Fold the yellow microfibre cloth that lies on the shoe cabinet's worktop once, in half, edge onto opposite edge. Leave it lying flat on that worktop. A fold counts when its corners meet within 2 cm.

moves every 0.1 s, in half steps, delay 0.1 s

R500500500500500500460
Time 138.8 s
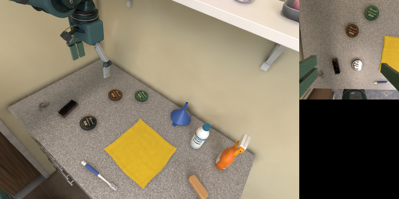C548 R453622401500600500579500439164e378485274

R511502491500500500460
R529502472500500500460
R548504452
R563508438500502500500
R572510429500502500460
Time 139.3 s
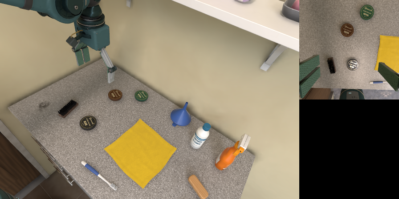C548 R461623394499600501579502439144e378485273

R575510426498502498460
R575510426498502498460
R574512428498502498460
R573514426498502496460
R574514428496502497460
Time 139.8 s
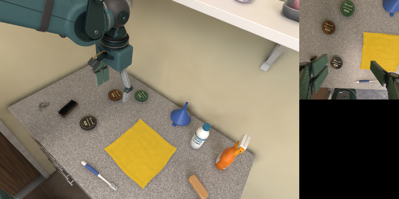C548 R481626373497600503578504438110e378485272

R574516428496502497460
R574518428498502496460
R574518428498502496460
R576520428496502499476
R574524428
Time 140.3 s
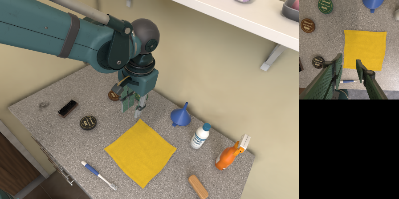C548 R502631353496600504577505436036e383485274

R574526428
R572526431498502496500
R572530431
R570536431496502499500
R570542433496502499500
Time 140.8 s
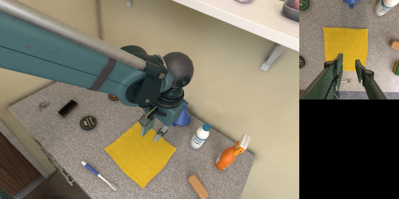C548 R522638334496600505576506436035e395486277

R565552438498502498500
R557562442498502498500
R543564458
R526556479
R509536493
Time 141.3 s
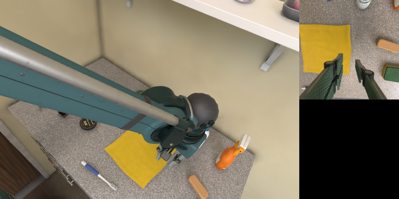C548 R537654319495600505575507435035e414490280

hold
hold
R500500500
hold
R500516504
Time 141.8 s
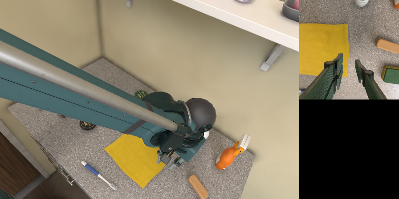C548 R537657319496600504575505435035e417492281

R499542510
R499566512
R501578510498500500500
R501570508
R500548504
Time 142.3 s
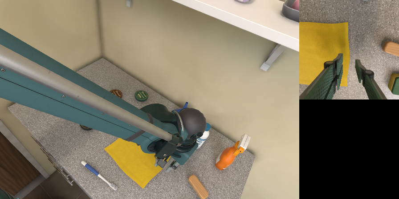C548 R538673321497600503575504434035e427495284

R500524500
R500508500
hold
R500500500
hold
R500502500
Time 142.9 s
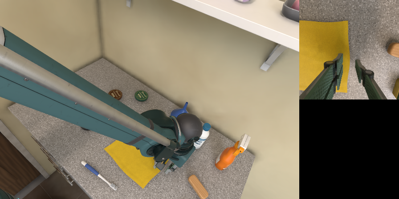C548 R537678321496600503575505434035e432497286

R500508500502502502500
R500512500
R502512500500500500500
R500510500
R500510500
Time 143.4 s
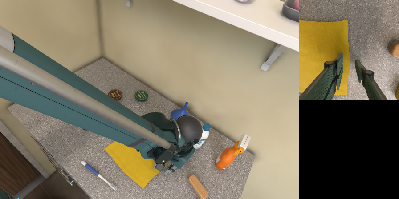C548 R537680322496600504575505434035e434498287

R500510500
R500510500
R500510500
R500512500
R500500500
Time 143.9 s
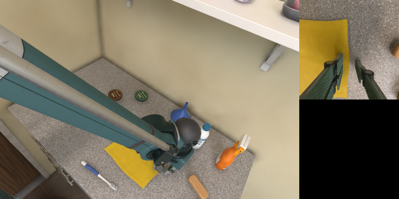C548 R537683322496600504575506434035e436499287

hold
hold
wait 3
R500504500
R500506500500500500464
R500506500
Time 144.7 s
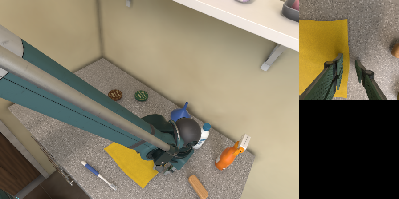C548 R537682322496600504575506434035e436499287

hold
hold
hold
hold
hold
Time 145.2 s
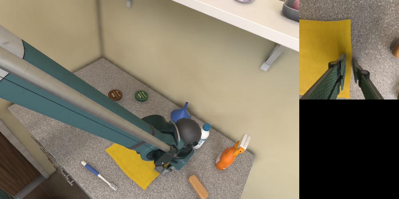C548 R537683322495600504575506434009e436499287

hold
hold
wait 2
R495494507495500493500
R484482514488500487500
R467472526486500484500
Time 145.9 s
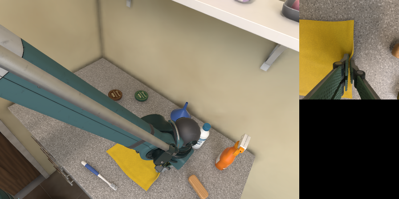C548 R537682322497600503575504434002e435499287

R458470537488500483500
R446476549488500483500
R438484554488500485500
R434490557488500487500
R434494557493500491500
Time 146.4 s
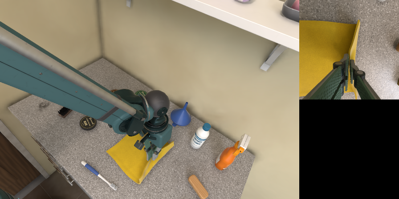C548 R524675333513599489574483435002e418493291

R435498559495500495500
R433500557496498497500
R434504557
R436508556500500502500
R442516552
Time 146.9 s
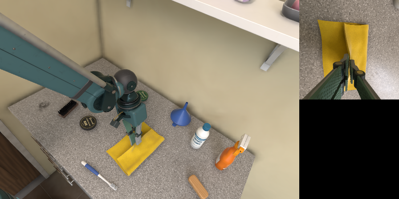C548 R506675349521596482572472437002e408491296

R449522545
R464524533
R474520521
R489512509
R499504504
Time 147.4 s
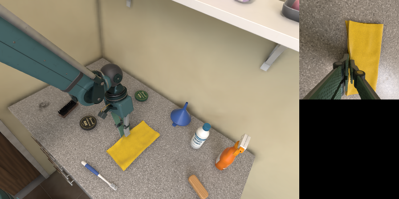C548 R493680360521596482572472437002e408492302

hold
R500500500
R500500500500500500515
R500500500
hold
hold
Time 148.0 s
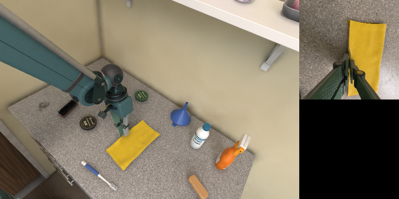C548 R493680360519597483573474436002e408493302

hold
hold
R500498500
R495482505
R489462509502500502540
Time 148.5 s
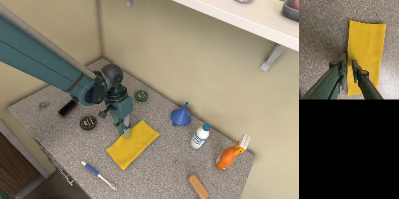C548 R493680360520597483573474436017e408493302

R485434512505500505540
R487412512509500511540
R491404505512500513540
R498408500514500512540
R500424500511500511534
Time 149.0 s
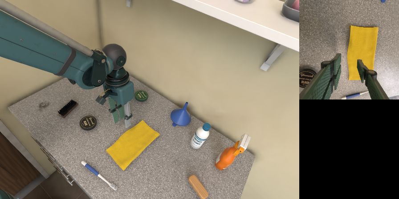C548 R490658363511599489574485435055e395487288

R500446498507500507500
R500472500
hold
hold
hold
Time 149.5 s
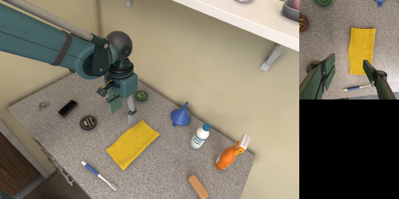C548 R490648363507600494575491434080e388486280

hold
hold
hold
hold
hold
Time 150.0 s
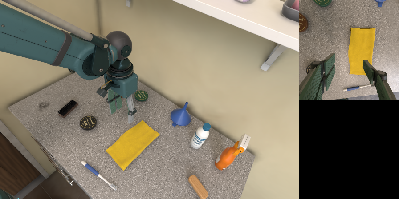C548 R490648363507600494575491434080e388486280

hold
hold
hold
hold
hold
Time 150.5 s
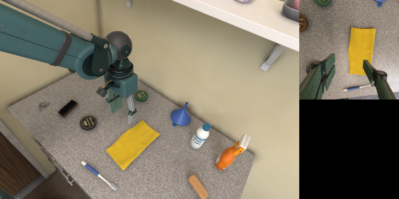C548 R490648363507600494575491434080e388486280

done
